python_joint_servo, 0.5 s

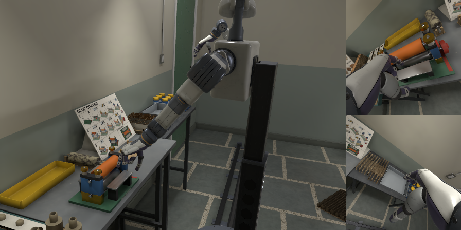R joints 2 70 52 131 87 -112 26, 340 -422 515, 0 0 -100, 100 0 0, 96, tips 15 -12 123, 21 106 124, 4 106 125, -13 107 122, -28 104 102. L joints 69 102 -121 119 -2 -32 102, 325 508 135, 5 2 -100, -93 -36 -5, 33, tips 9 -21 124, 21 -101 125, 5 -35 72, -10 -40 66, -21 -39 59. Torso joints 901. Base. Camera -241 1412 701, 37 -88 -30, -91 -40 4
right.servo_j([0.037, 1.220, 0.901, 2.280, 1.514, -1.952, 0.454])
right.gripper.move(0.096)
right.move_thumb(0.015, -0.012, 0.123)
right.move_index(0.021, 0.106, 0.124)
right.move_middle(0.004, 0.106, 0.125)
right.move_ring(-0.013, 0.107, 0.122)
right.move_little(-0.028, 0.104, 0.102)
left.servo_j([1.205, 1.787, -2.116, 2.075, -0.036, -0.553, 1.780])
left.gripper.move(0.033)
left.move_thumb(0.009, -0.021, 0.124)
left.move_index(0.021, -0.101, 0.125)
left.move_middle(0.005, -0.035, 0.072)
left.move_ring(-0.010, -0.040, 0.066)
left.move_little(-0.021, -0.039, 0.059)
torso.move(0.901)
base.move(0.000, 0.000, 0.000)

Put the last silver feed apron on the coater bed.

right.servo_j([0.037, 1.222, 0.899, 2.279, 1.514, -1.950, 0.455])
left.servo_j([1.070, 2.013, -1.861, 2.282, 0.214, -0.547, 1.523])
left.move_thumb(0.008, -0.020, 0.124)
left.move_index(0.022, -0.102, 0.125)
left.move_ring(-0.010, -0.040, 0.065)
